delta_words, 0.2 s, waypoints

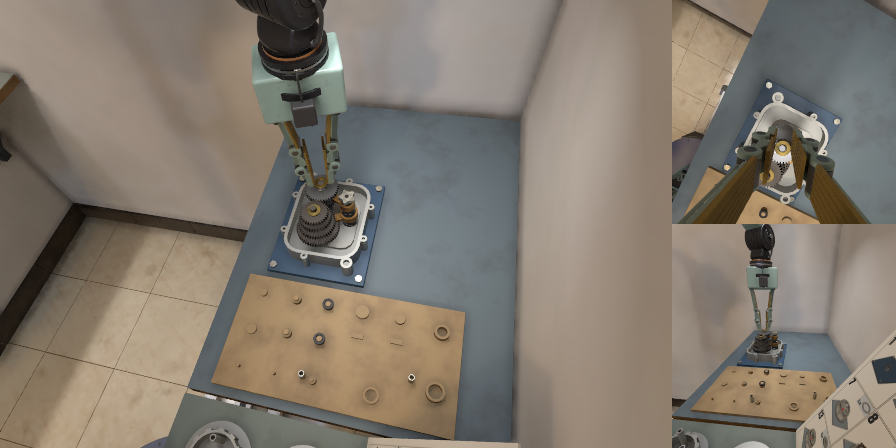R -90 606 494, 0 100 0, 99 0 12, 23. Camera 733, -8 84 53, 100 10 0

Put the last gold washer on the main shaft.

R left 1 down 2 away 1 close 4
